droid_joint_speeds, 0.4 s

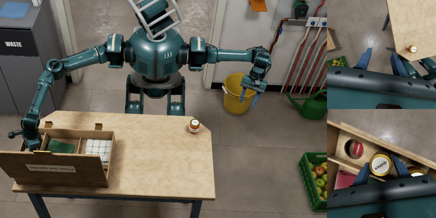R joints 95 62 -109 56 88 -70 52, 537 -591 68, 15 -21 -97, -82 -57 0, 59. L joints 107 91 -71 107 104 -102 -5, 369 441 301, 34 -16 -93, -43 -90 0, 50. Torso joints 375. Base. Camera 1552 27 1586, -66 1 -75, -2 100 3

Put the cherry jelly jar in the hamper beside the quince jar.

[0.14, 0.05, 0.04, 0.11, -0.06, -0.16, 0.04, 0.46, 0.00, 0.00, 0.00, 0.00, 0.00, 0.00, 0.00, 0.55, 0.000, 0.000, 0.000, 0.000]
